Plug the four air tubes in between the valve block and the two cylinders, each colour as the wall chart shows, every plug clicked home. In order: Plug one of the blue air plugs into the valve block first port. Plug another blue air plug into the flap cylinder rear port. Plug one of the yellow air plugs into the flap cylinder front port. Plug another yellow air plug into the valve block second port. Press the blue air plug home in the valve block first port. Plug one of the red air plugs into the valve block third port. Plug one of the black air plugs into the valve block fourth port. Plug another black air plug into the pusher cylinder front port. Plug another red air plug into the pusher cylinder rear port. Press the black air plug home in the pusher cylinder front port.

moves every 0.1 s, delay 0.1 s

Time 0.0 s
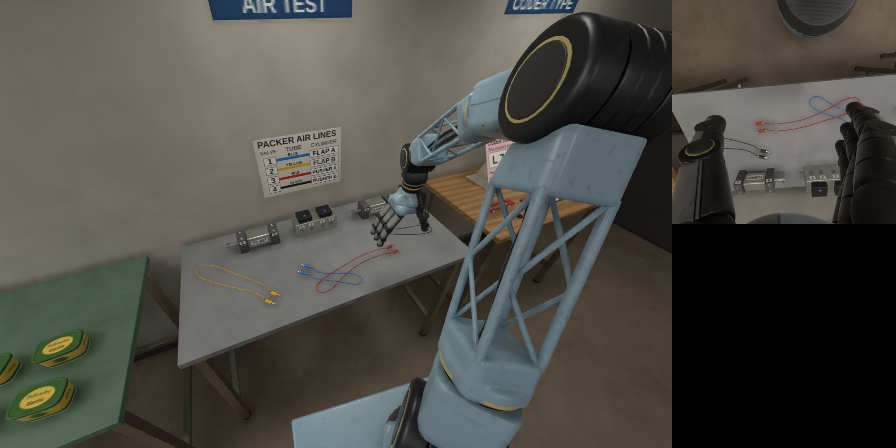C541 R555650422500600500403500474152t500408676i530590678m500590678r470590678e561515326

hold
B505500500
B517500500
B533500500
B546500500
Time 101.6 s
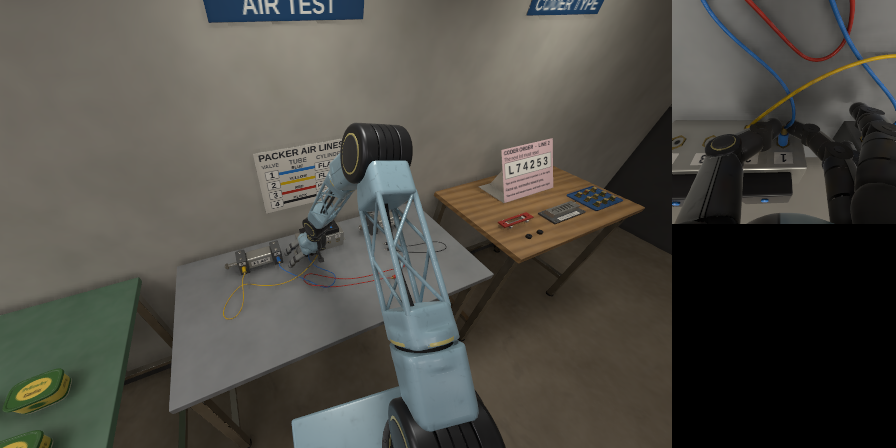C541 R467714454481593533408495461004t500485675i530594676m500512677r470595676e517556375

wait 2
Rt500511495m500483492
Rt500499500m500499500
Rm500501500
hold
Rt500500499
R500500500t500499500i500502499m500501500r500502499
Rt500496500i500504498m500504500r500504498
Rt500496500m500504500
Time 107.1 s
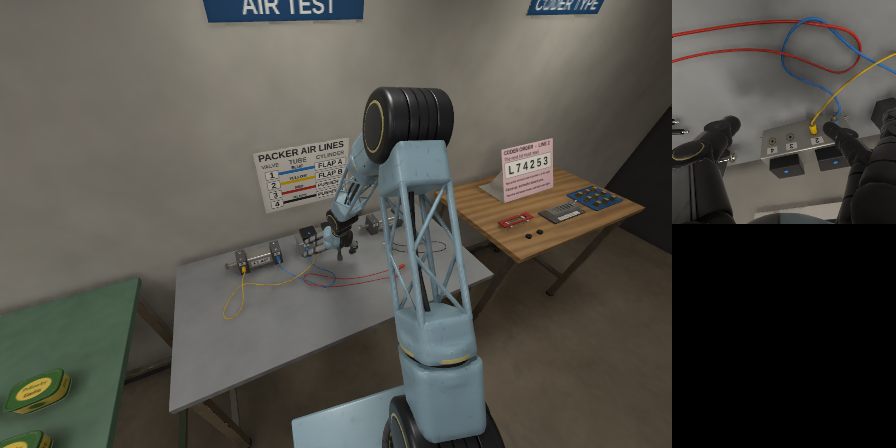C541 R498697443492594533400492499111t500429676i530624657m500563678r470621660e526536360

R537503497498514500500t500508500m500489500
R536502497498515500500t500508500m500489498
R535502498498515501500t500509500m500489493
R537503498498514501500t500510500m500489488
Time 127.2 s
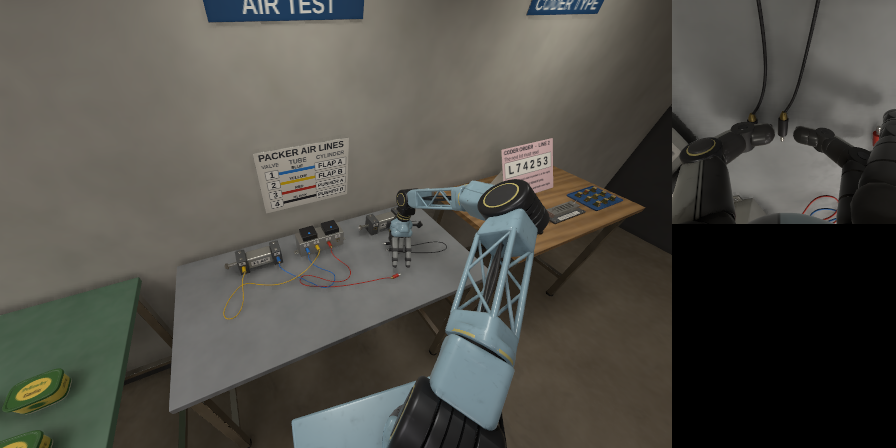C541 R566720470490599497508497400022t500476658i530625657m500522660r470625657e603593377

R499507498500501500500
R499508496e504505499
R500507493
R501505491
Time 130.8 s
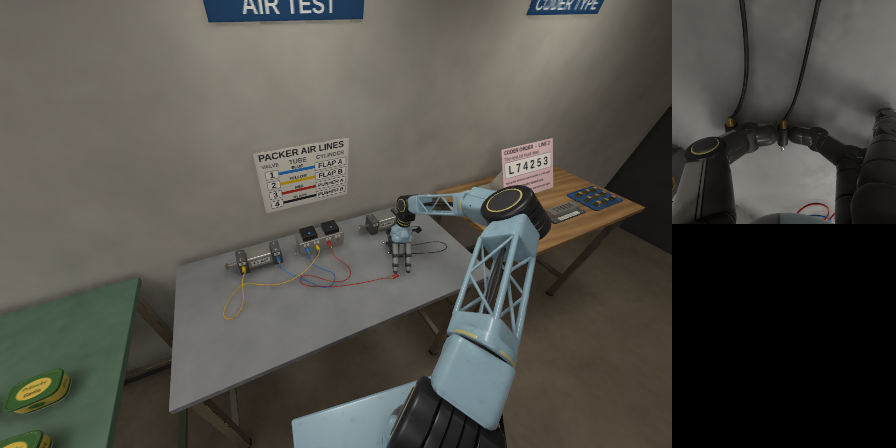C541 R566725466488599494514496401010t500481657i530618663m500515660r470618662e606596376

R500497500i500493505r500495504
R500495500r500498501
R500493500i500497502r500499501
R500493500i500497502
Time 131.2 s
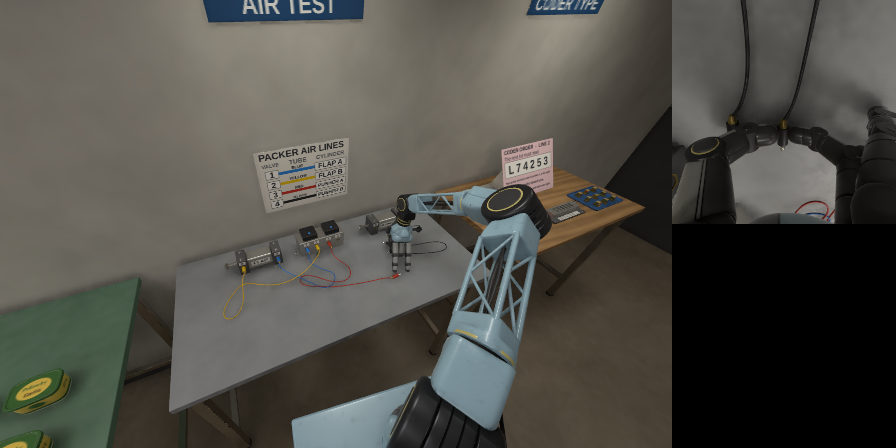C541 R566724466488599494514496401010t500482657i530612667m500515660r470612667e606596376

R500495500i500497502r500498501
Rr500501499
hold
Ri500498501r500498501
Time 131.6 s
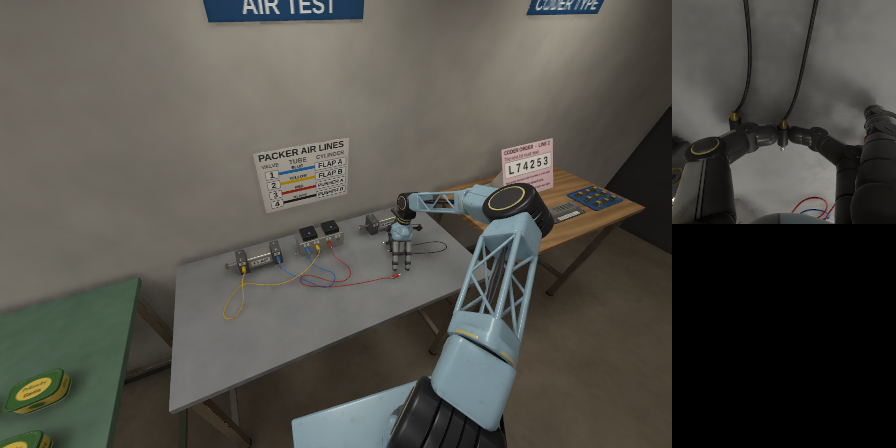C541 R566722466488599495514496401010t500482657i530609669m500515660r470612667e606594376

Rt500503499i500499500m500494498r500498501
R500497500t500508496i500499500m500487493r500497501
R500494500t500513493i500497502m500480488r500496502
R500493500t500514492i500493504m500479486r500492505
R500494500t500514493i500492504m500478487r500492505
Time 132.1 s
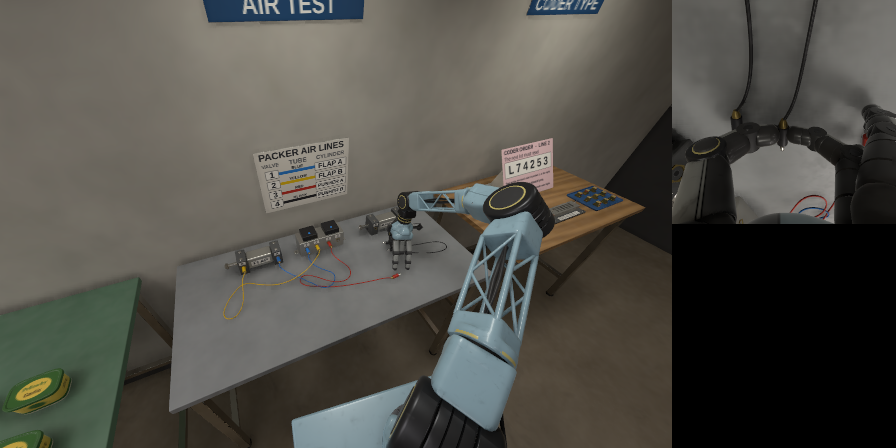C541 R566721466488599495514496401007t500483657i530606671m500513659r470608669e606594375

R500495500i500494503r500492505
R500495499i500494503r500494503
Rm500478486
hold
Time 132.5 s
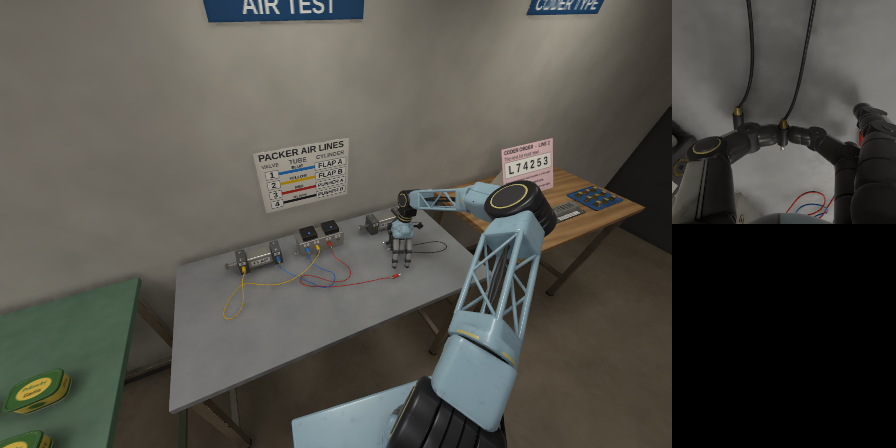C541 R566719466488599495514496401006t500483657i530597675m500513660r470598675e606592375

R500500500499500500500i500498501r500497501
hold
hold
Ri500508496r500508496
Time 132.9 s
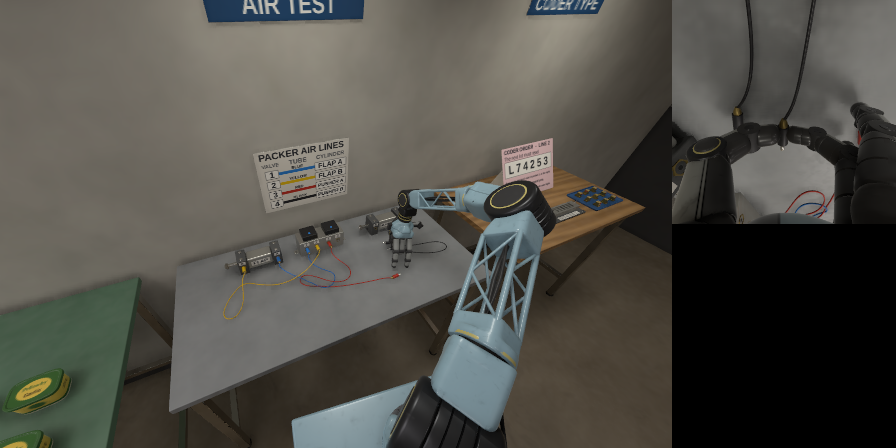C541 R566719466488599494514495401006t500483657i530595676m500513660r470595676e606592375

Ri500514492r500514493
Ri500514492r500514492
Ri500513491r500513491
Ri500513491r500513491
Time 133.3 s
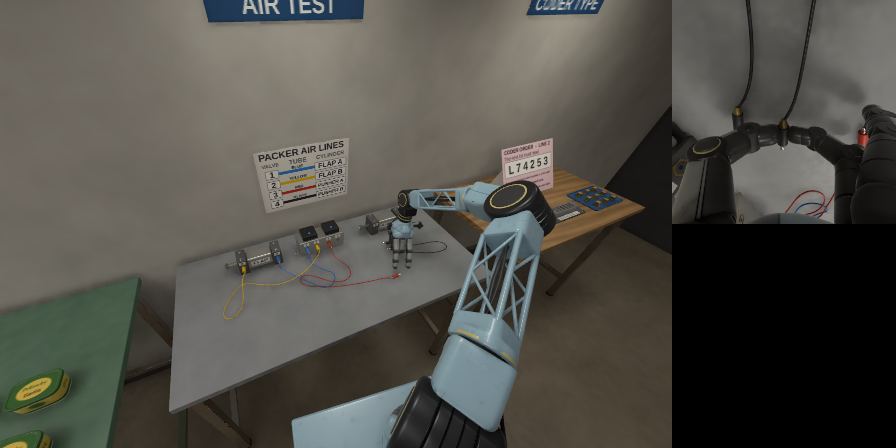C541 R566719466488599494514495401006t500483657i530609669m500513660r470608669e606592375

Ri500512491r500512491
Ri500509493r500509493
Ri500507494r500507494
hold
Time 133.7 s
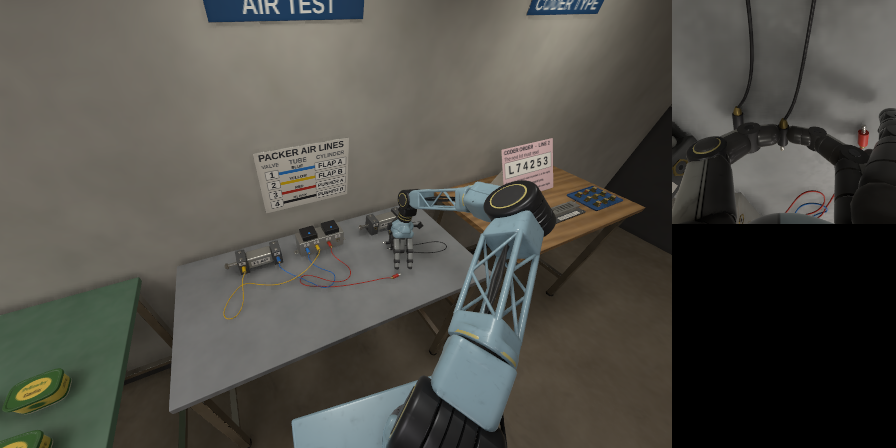C541 R566719466488599494514495401006t500483657i530622659m500513660r470622659e606592375

hold
R494495499499504500500
R488490498498508500500
R480486497496513499500
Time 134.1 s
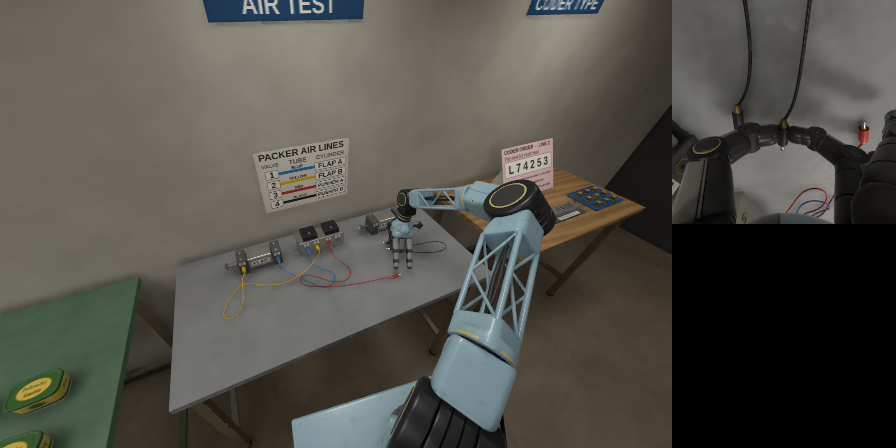C541 R564717465488599493510494401006t500483657i530625656m500513660r470625656e605592375

R475485496494517500500
R472489495493518501500
R472493495492518502500
R471496495492517503500
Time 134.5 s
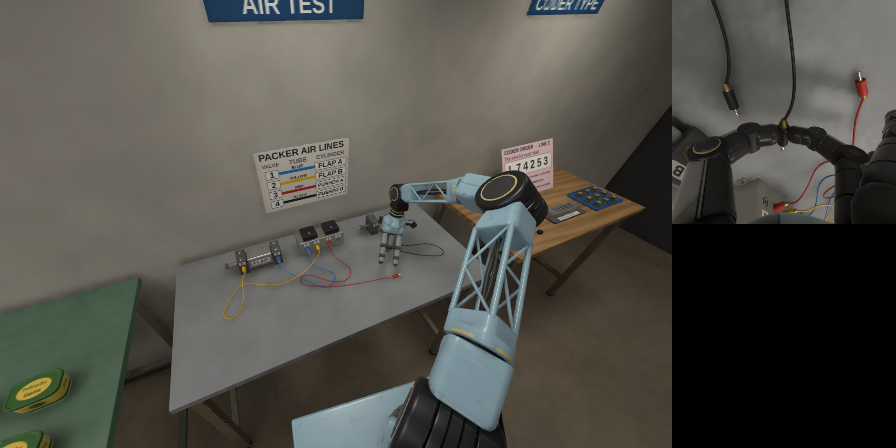C541 R554712464485598488486486402006t500483657i530626656m500513660r470625656e600587377

R470497496493517504500
R470498496493518504500e495506505
R471498496492518504500
R470498496492517504500
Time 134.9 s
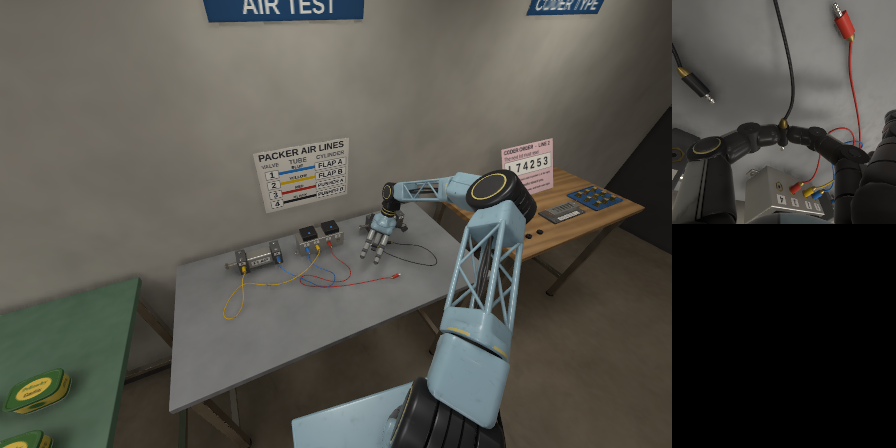C541 R541711462476596483462475411006t500483657i530626656m500513660r470625656e595588380

R470498496493517504500
R471498495493518504500
R472499496493518505500
R472499497493517505500
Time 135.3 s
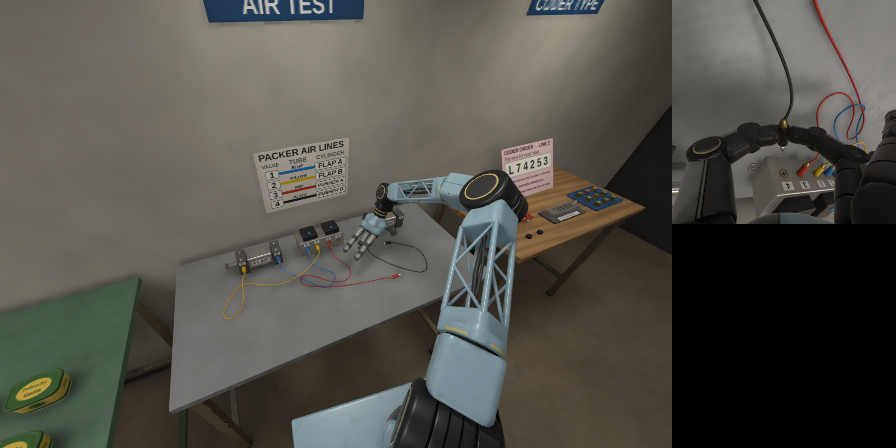C541 R528710460466592480442463428006t500483657i530626656m500513660r470625656e592589382

R473500498493517505500
R474504500494517506500
R475507500495517507500
R476510503495517508500
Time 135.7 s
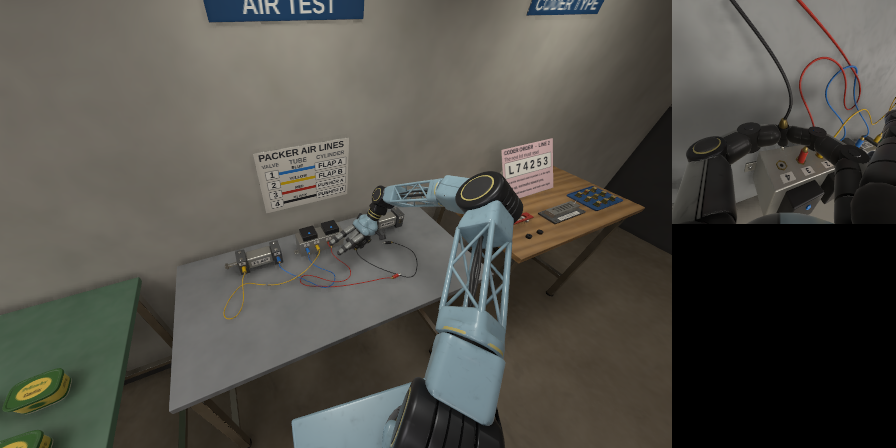C541 R516711460455587481429452448006t500483657i530626656m500513660r470625656e591591383

R477510505495517508500
R481508510496513506500
R486505513498508504500
R489503514
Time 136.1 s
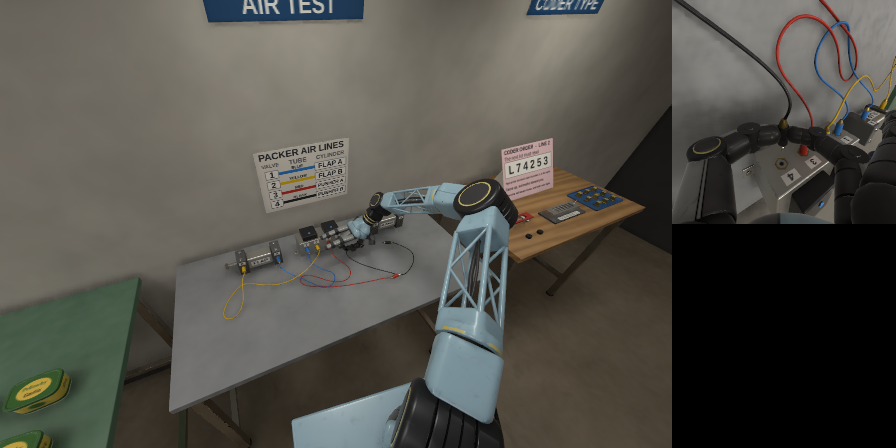C541 R507714463444581486425442468006t500483657i530626656m500513660r470625656e592597385

R492503513
R496501508
hold
hold
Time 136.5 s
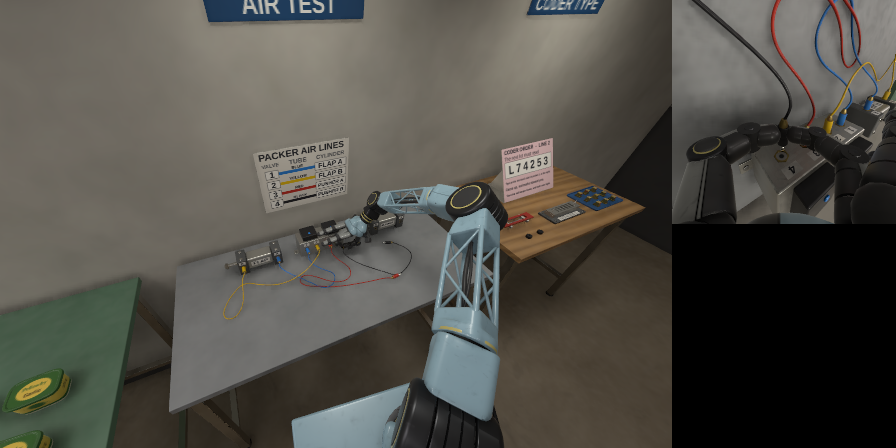C541 R504715467443581487425442469006t500483657i530626656m500513660r470625656e589601387

hold
R499500502
R498500503
R498500504
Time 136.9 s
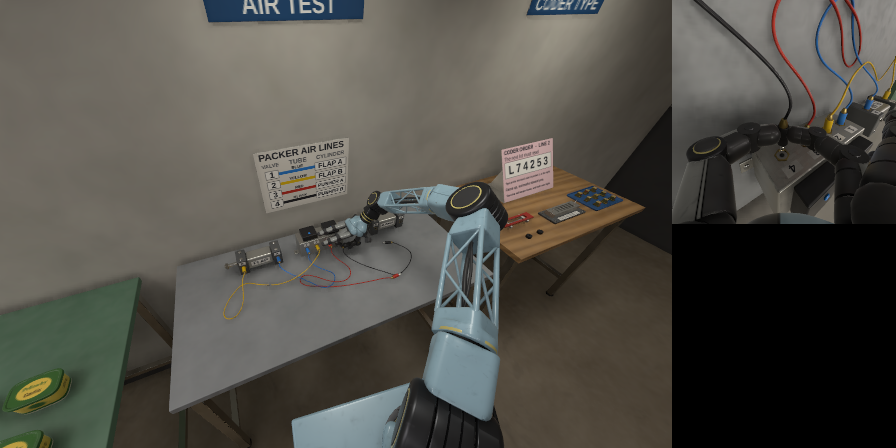C541 R504715468442581487425442469006t500483657i530626656m500513660r470625656e589601387

R498500505
R498500504
R498500503
R499500503
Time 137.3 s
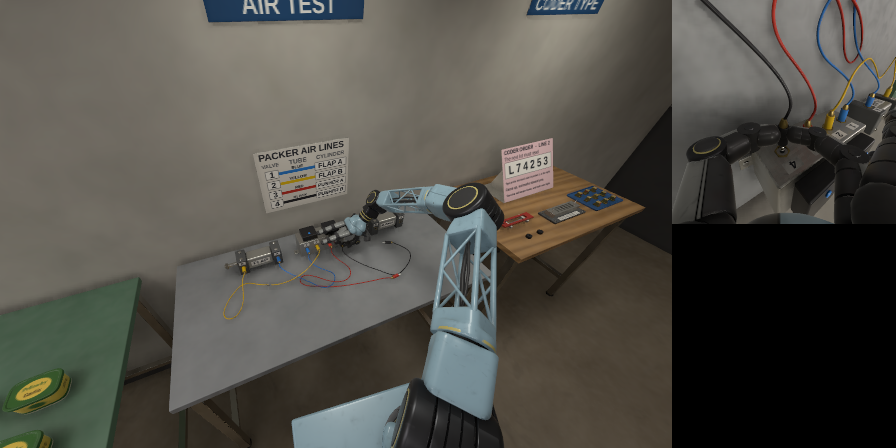C541 R503715469442581487425442469006t500483657i530626656m500513660r470625656e587602388

R499500503
R498500503
R498499503
R498499503
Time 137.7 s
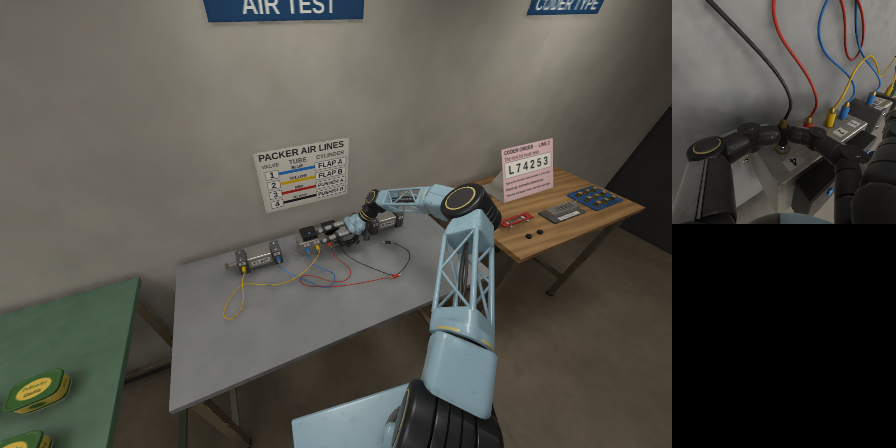C541 R502715471442581487425442469006t500483657i530626656m500513660r470625656e586603389

R499500504
R499500504
R499499504
hold
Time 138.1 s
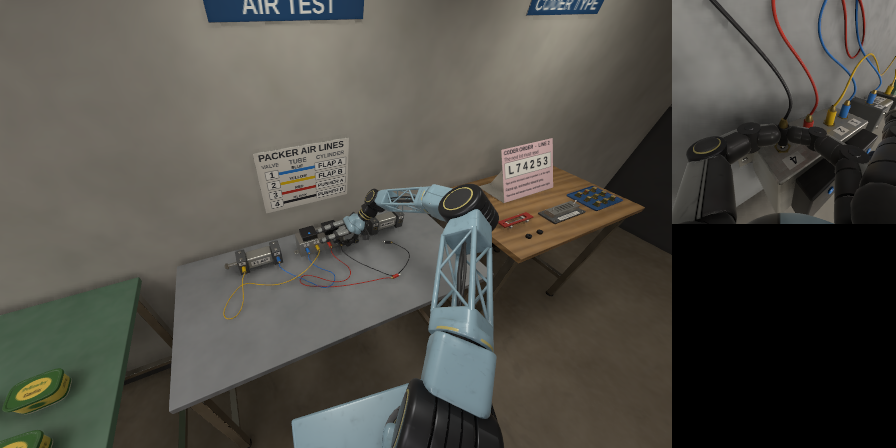C541 R502715472443581487425442469006t500483657i530626656m500513660r470625656e585604389

hold
R500500502
hold
hold
R499499502
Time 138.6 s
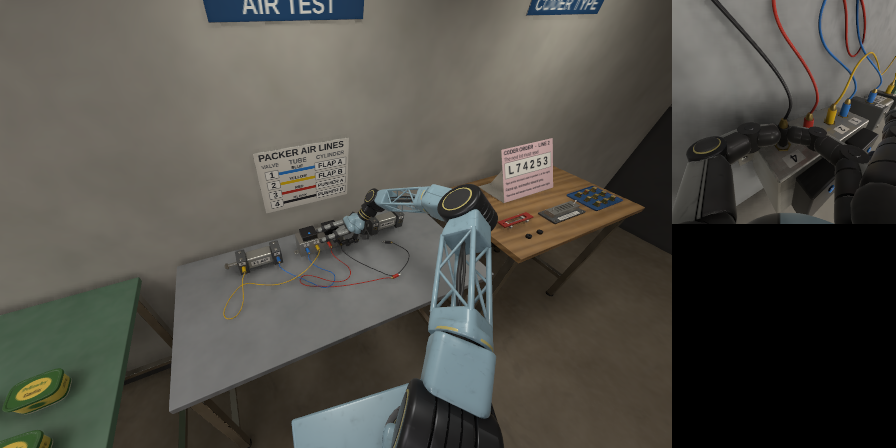C541 R502715472442581487425442469006t500484657i530626656m500513660r470625656e585604390

R499499503
R499499504
R498499505
R498499506
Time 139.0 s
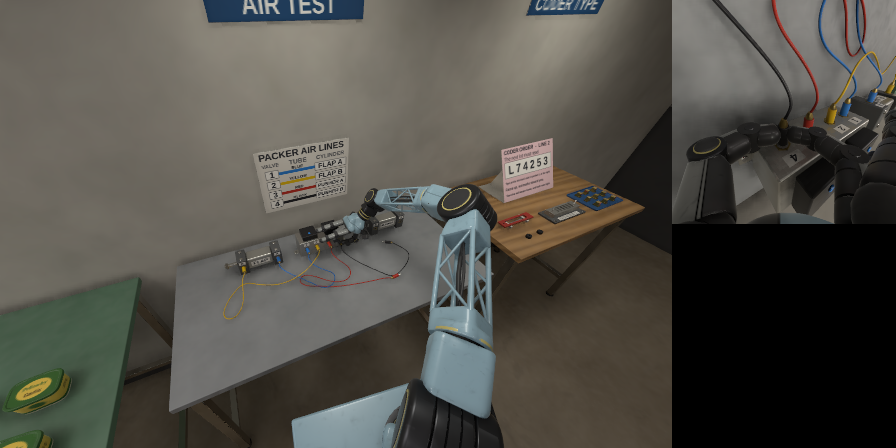C541 R502715473443581487425442469006t500484657i530626656m500513660r470625656e584604390

R498499507
R497499507
R497499508
hold
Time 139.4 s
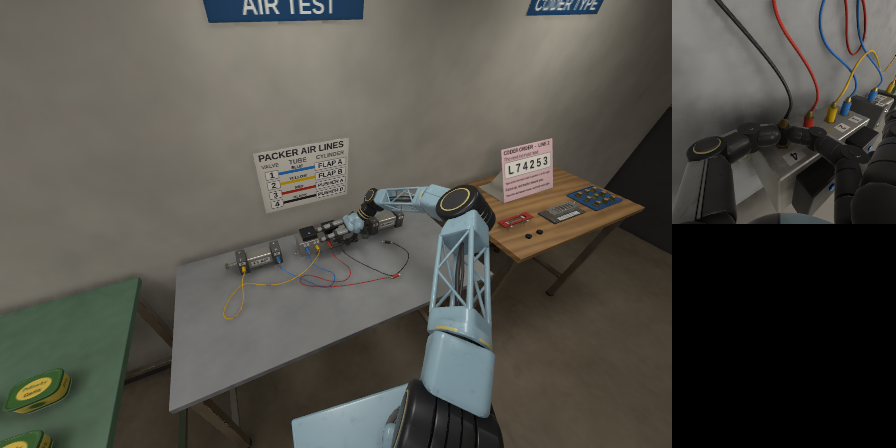C540 R501715474443581487425442469006t500484657i530626656m500513660r470625656e584605390

R498499506
R498499506
hold
hold
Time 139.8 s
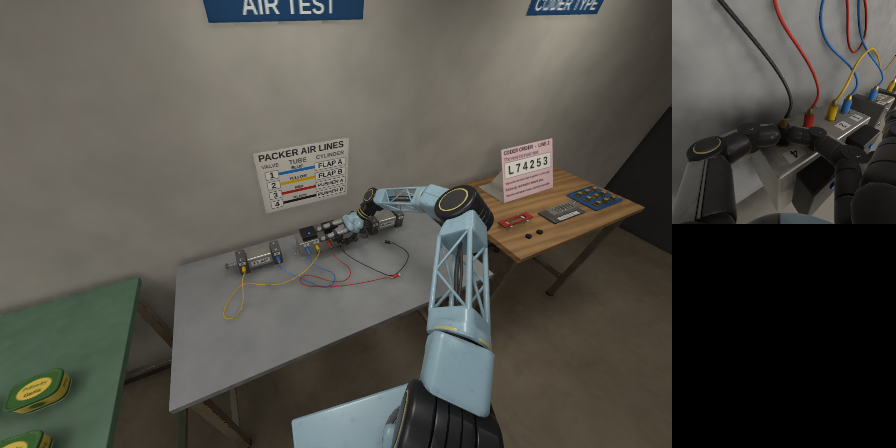C540 R501715474443581487425442469006t500484657i530626656m500513660r470625656e583605391

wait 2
R499499504
R499499503
R500499502
R500499500
R501499499
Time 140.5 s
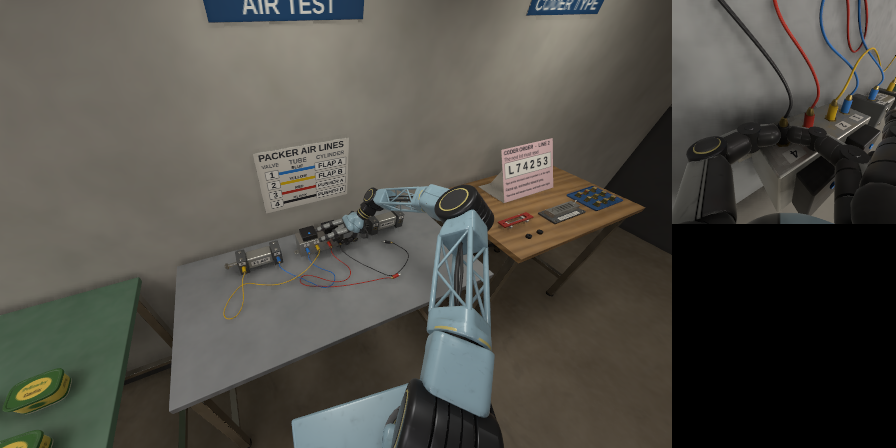C541 R501715474442581487425442469006t500484657i530626656m500513660r470625656e583605390

R501499498
hold
hold
R500499500t500509495m500485491
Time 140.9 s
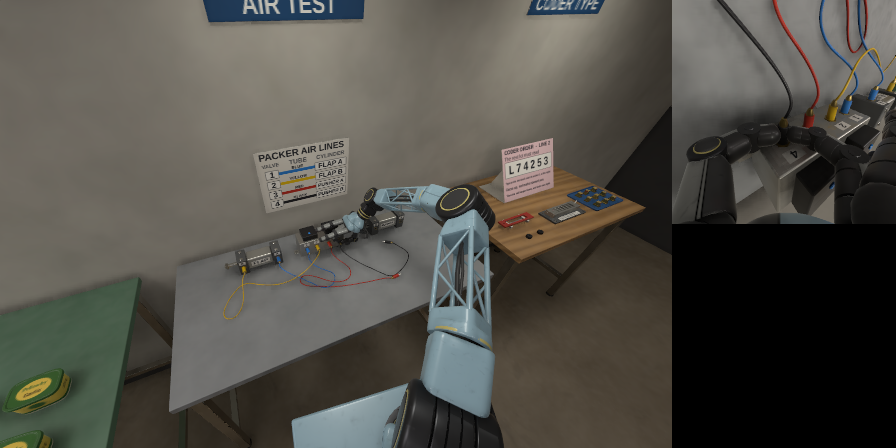C541 R501715474442581487425442469006t500484657i530626656m500513660r470625656e584604390

Rt500502499m500496498
Rt500499500m500500501
R500500500m500501500
Rt500499499
Rm500501499
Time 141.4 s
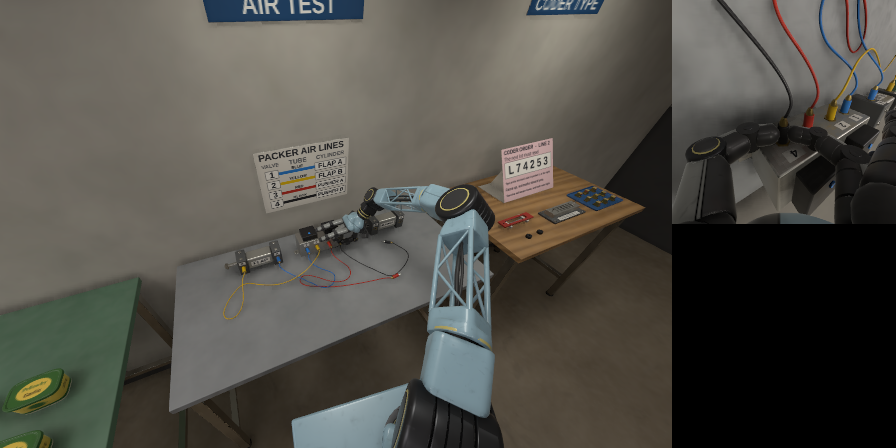C541 R501715474442581487425442469010t500482658i530626656m500515661r470625656e584605390

Rt500496499m500503499
Rt500492500m500508499
Rt500494501i500499501m500507500r500499501
Rt500497501m500504501
Rm500501500
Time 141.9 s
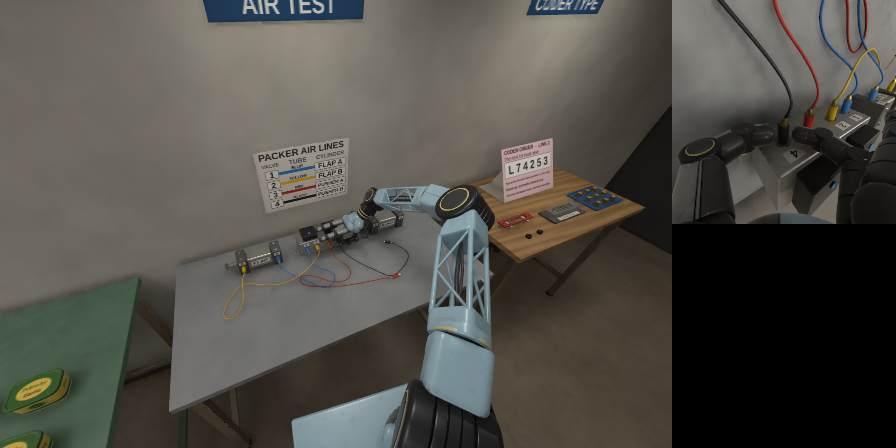C541 R501715474443581487425442469022t500476657i530625656m500521660r470625656e584605390

hold
R501498500t500501500
R507493497
R513486492500499500500
R518476481502497496500
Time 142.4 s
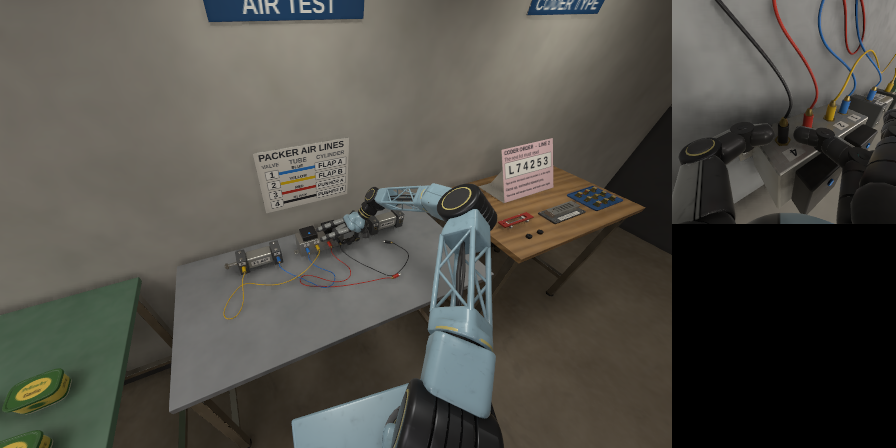C541 R503714473443581487425442469023t500476658i530625657m500522660r470625657e585604389

R520471473503495492500
R519476479504491491500
R520487490505488492500
R522495500505485492500
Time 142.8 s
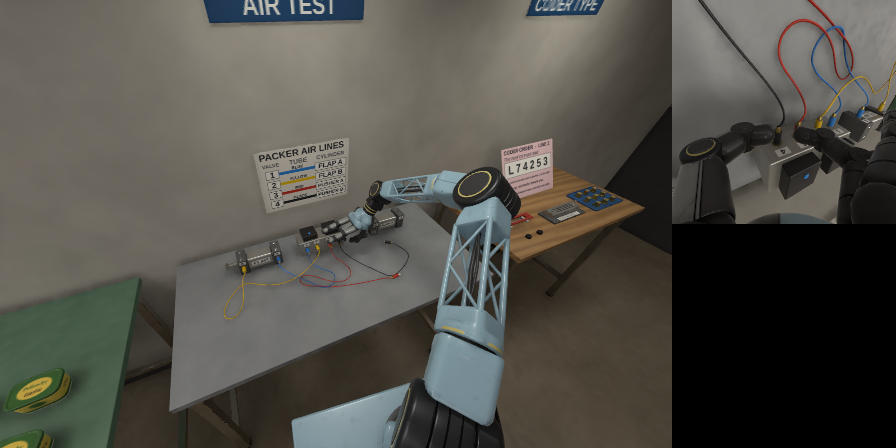C540 R511704465452587487423451459023t500476658i530625657m500522660r470625657e589588384

R524496502505484493500
R526496504505484493500
R530498505506485493500
R531498506506484493500
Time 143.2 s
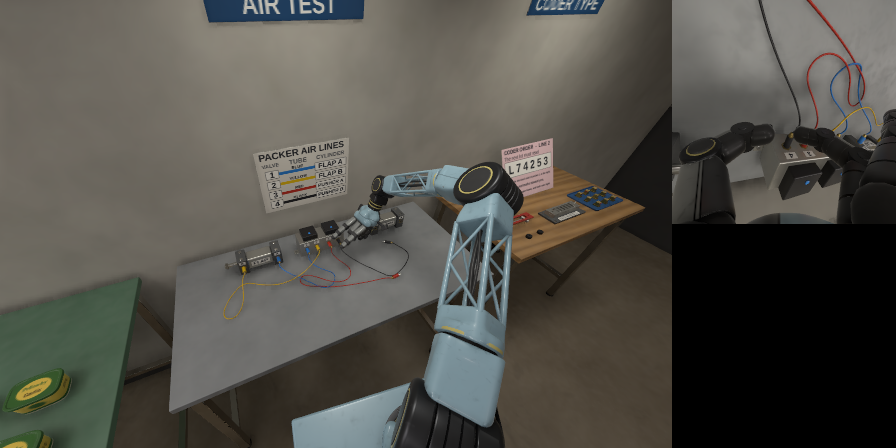C541 R522702466464592485431463438023t500476658i530625657m500522660r470625657e588584382

R532499506506484493500
R531500508506485493500
R531500508506485493500
R532501510506484495500e507503498
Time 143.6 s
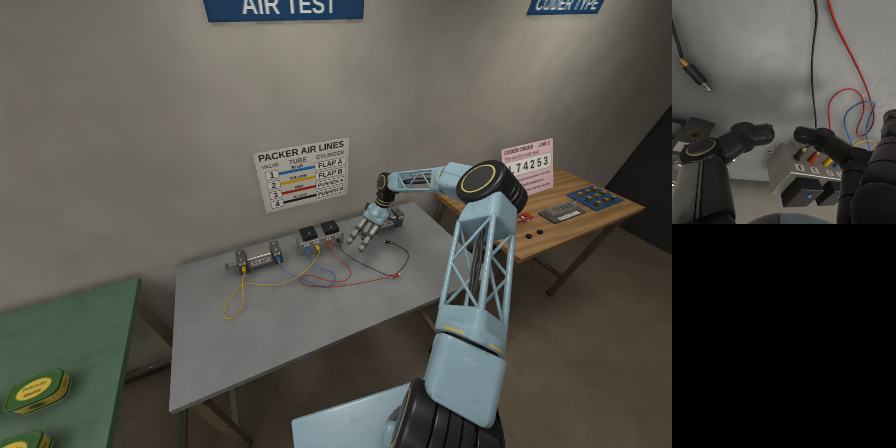C541 R536702468476596487444475421023t500476658i530625657m500522660r470625657e588583381

R534504512507484496500
R537510515507484497500
R537514516507484497500
R533518516507484496500
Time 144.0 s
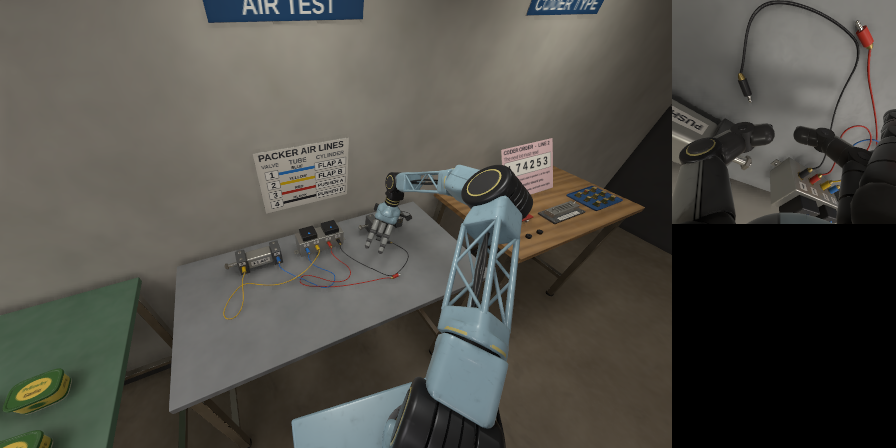C541 R551705474484598492464486408023t500476658i530625657m500522660r470625657e592585381

R529520516507485496500
R521522514506489498500
R513523510504493499500
R507521508503496499500
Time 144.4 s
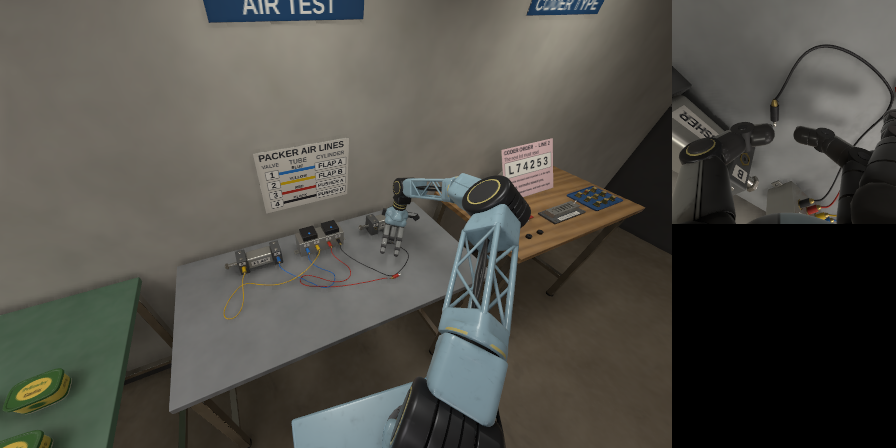C541 R562714480488599497483495402023t500476658i530625657m500522660r470625657e595593382

R502517506502498499500
R501510503
hold
hold
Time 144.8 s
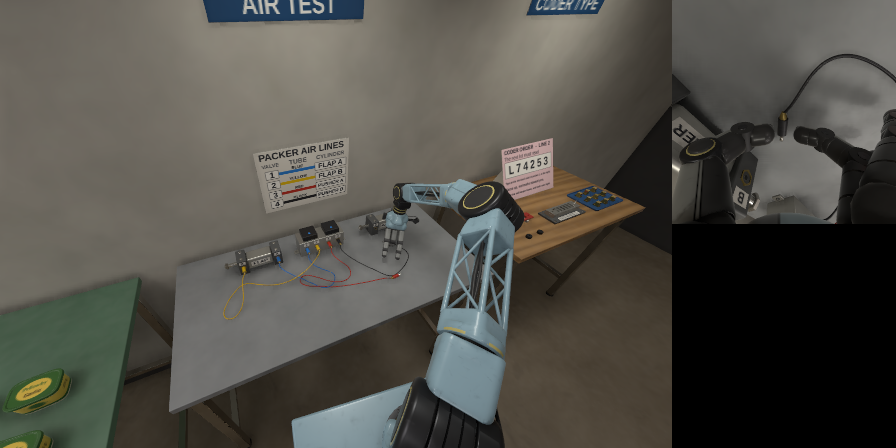C541 R564720482489599499486497401023t500476658i530625657m500522660r470625657e595598383

R500500500
R500501500
R499503500
R498506499500501501500
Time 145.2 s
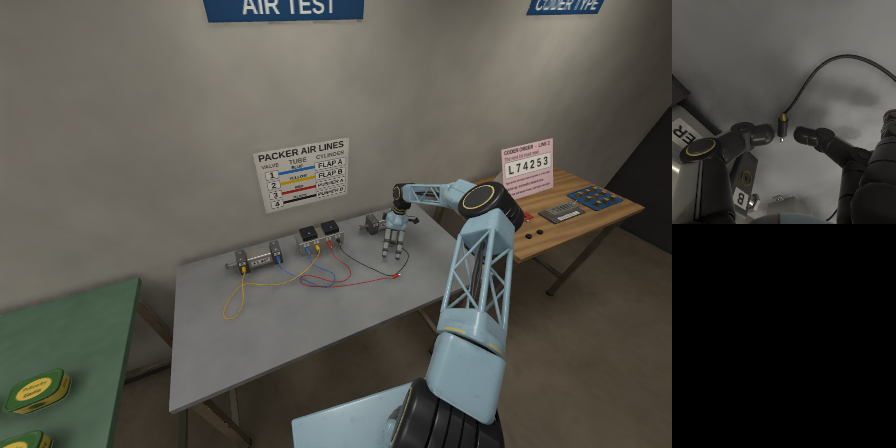C541 R564720483489599499486497401023t500476658i530625657m500522660r470625657e595598383

R498508500500502502500
R499509500501502501500
R500509500e504507500
R500508500500501500500
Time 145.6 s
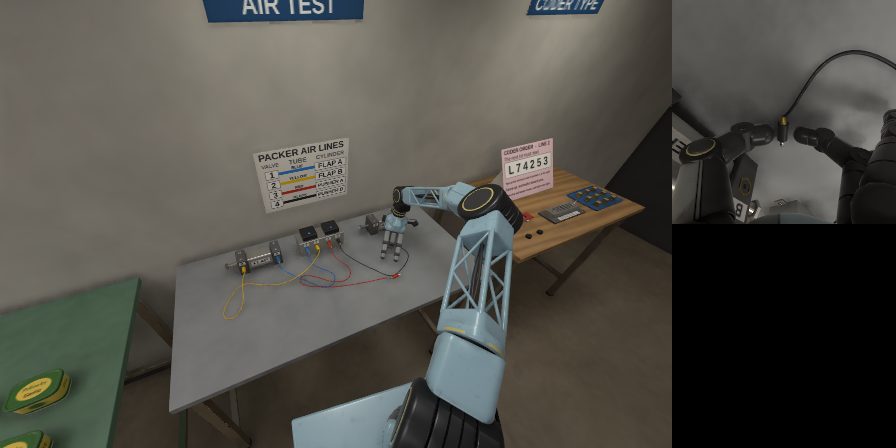C541 R563724482488599500483498401023t500476658i530625657m500522660r470625657e595600384

hold
R499501500
hold
hold
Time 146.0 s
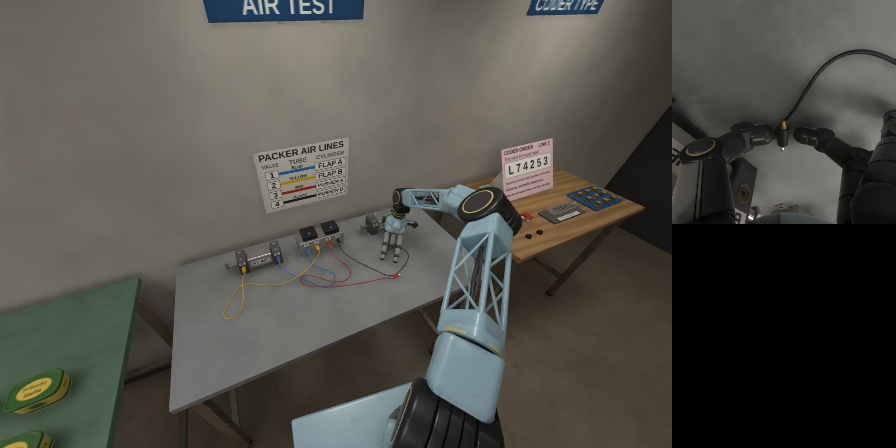C541 R563725483488599500483497402023t500476658i530625657m500522660r470625657e596602384

Rt500501500m500499500
Rt500505500m500495500
hold
Rt500504500m500495500
Rt500503500m500495500
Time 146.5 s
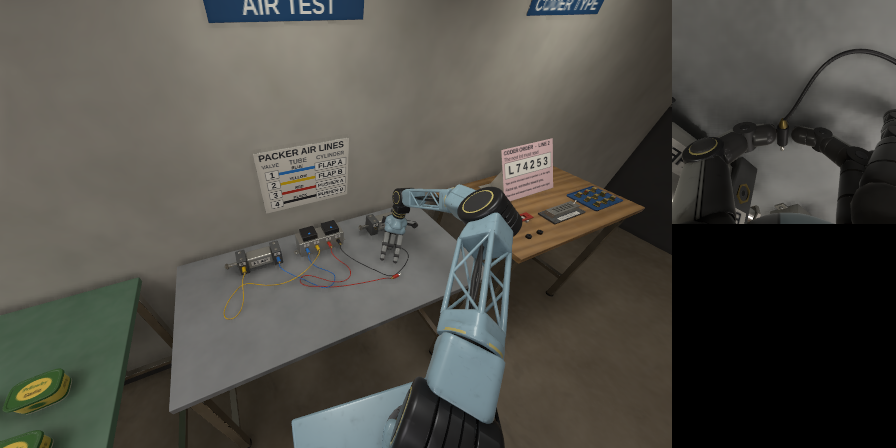C541 R563725483488599500483497402016t500479658i530625657m500519660r470625657e596602384

Rt500503500m500495500
Rt500501500m500495500
Rt500500499i500499501m500498499r500499501
Rt500501498i500494505m500498498r500493506
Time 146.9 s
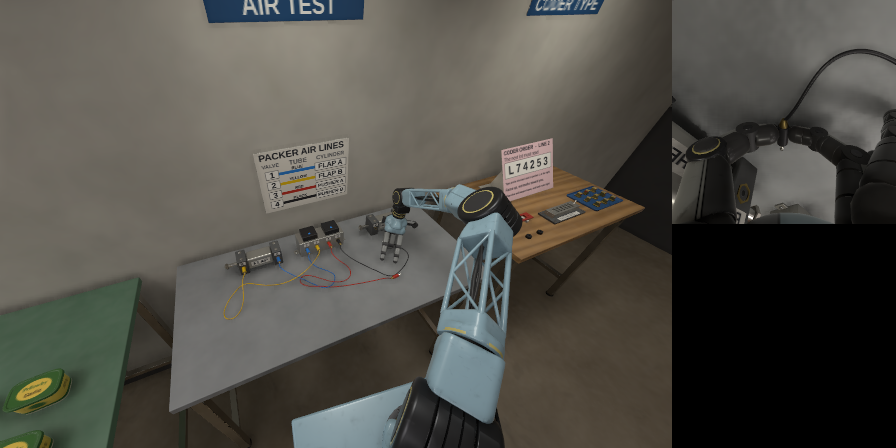C541 R563725483488599500483497402010t500482658i530625657m500514660r470625657e596602384

Ri500493506
Rt500503499i500492506m500496499r500492506
Ri500492506m500496499r500492506
Ri500492506r500492506
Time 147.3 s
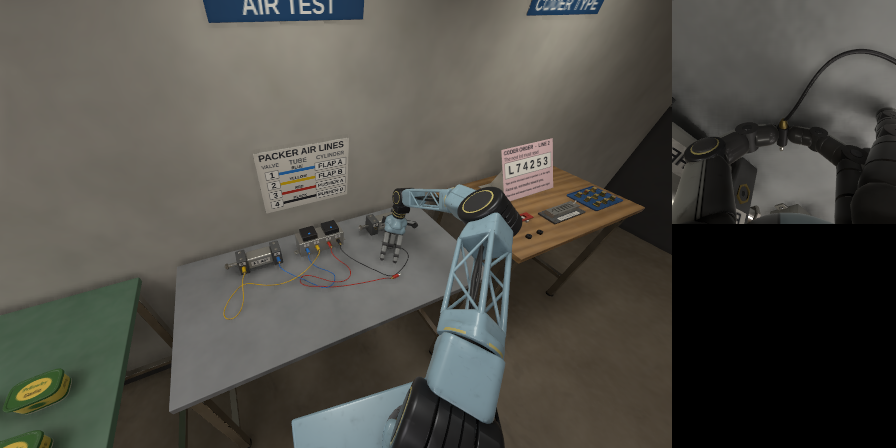C541 R563725483488599500483497402010t500481657i530618662m500514660r470617663e596602384

R500500500i500492505m500496498r500492505
R500498500i500492505
R500496500i500492505r500496502
R500494500
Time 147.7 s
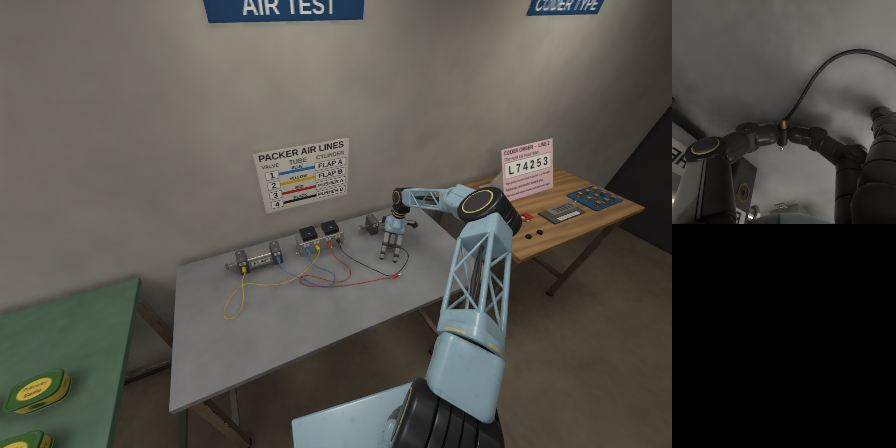C541 R563725482488599499483497402009t500482658i530613665m500514660r470608670e596602384

R500493500
Ri500496503r500499501
hold
hold
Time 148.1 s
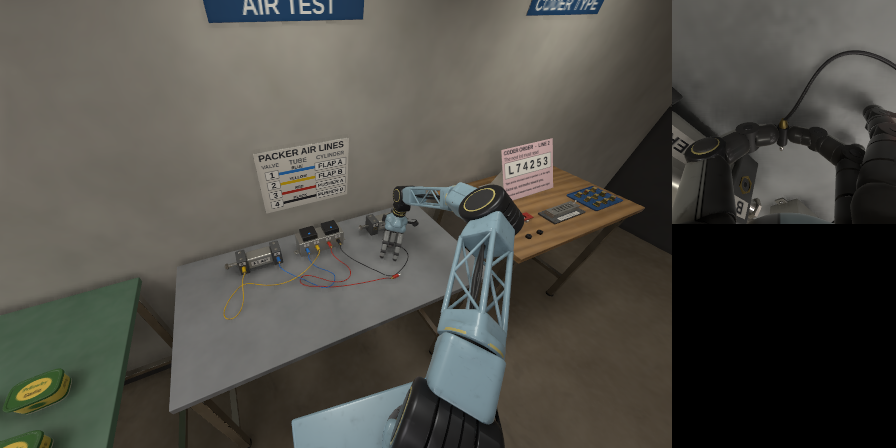C541 R563723483488599500483497402009t500482658i530607669m500514660r470606670e596601383

R500496500t500504498i500501500m500494497r500501500
R500493500t500508496m500487493r500501499
R500493500t500513493i500498501m500480488r500498501
R500494500t500514492m500478486r500496502
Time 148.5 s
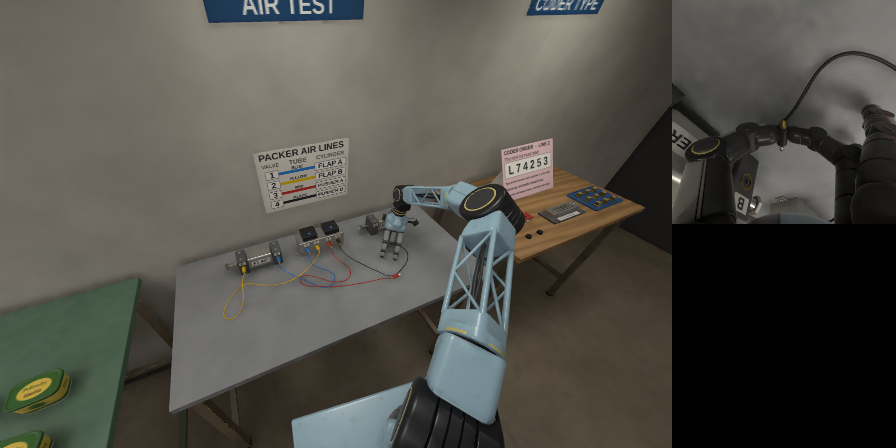C541 R563721483488599500483497402008t500482658i530607670m500513660r470607671e596600383

R500495500t500515492i500496502m500478486r500493504
R500496500i500494503r500493504
R500498500i500494503r500494503
Ri500494503
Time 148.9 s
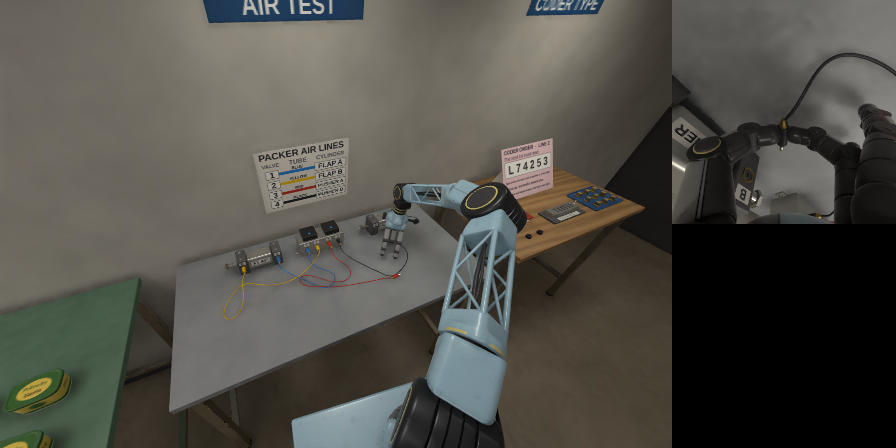C541 R563719483488599500483498402006t500483658i530602673m500513660r470600674e596598383

Ri500495502r500497501
hold
hold
R499499500500503500500
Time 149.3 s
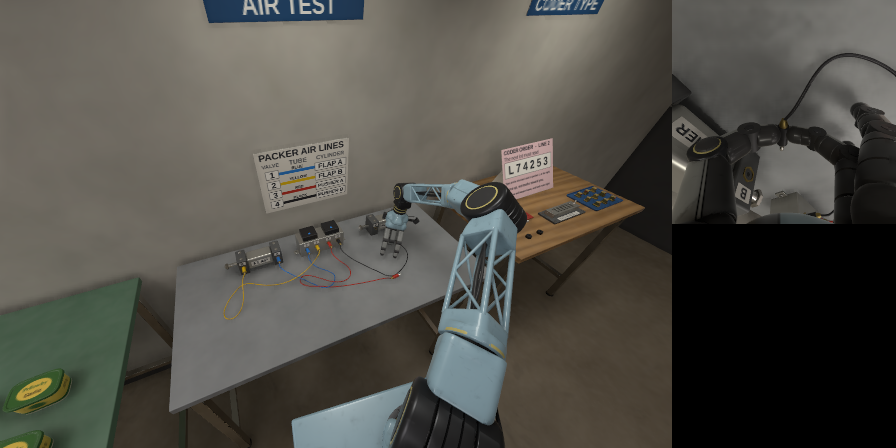C541 R563719483488599500483497402006t500484658i530595676m500513660r470595676e596598383

R498497499499507500500
R496496499499512500500
R495495499499516500500
R495495499499517500500
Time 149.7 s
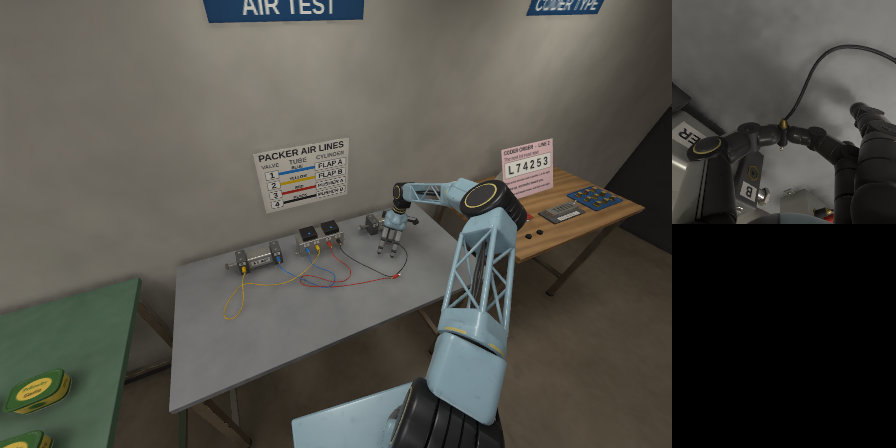C541 R562718482488599500470497405006t500484658i530595676m500513660r470595676e596597383

R495495498498517499500
R495496499498517500500
R494496500498517500500
R494497501498517500500
